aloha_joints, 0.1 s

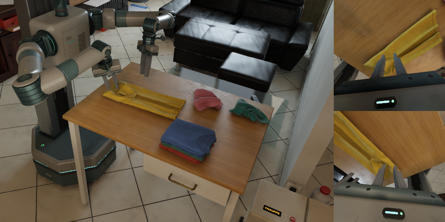R joints 100 48 -84 130 -71 77 -48, 442 -121 874, -4 34 -94, -77 -61 -19, 29. L joints 92 36 -74 119 -81 90 -31, 507 83 870, 2 -23 -97, 90 -42 11, 30. Torso joints 505. Base. Camera 1188 -1152 1728, -31 72 -62, 89 45 7
[1.598, 0.621, -1.299, 2.079, -1.409, 1.579, -0.539, 0.23, 1.740, 0.840, -1.462, 2.264, -1.247, 1.335, -0.832, 0.23, 0.505, 0.000, 0.000, 0.000]

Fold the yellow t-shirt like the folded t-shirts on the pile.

[1.588, 0.650, -1.287, 2.167, -1.391, 1.540, -0.333, 0.23, 1.751, 0.837, -1.480, 2.298, -1.271, 1.304, -0.596, 0.23, 0.504, 0.000, 0.000, 0.000]
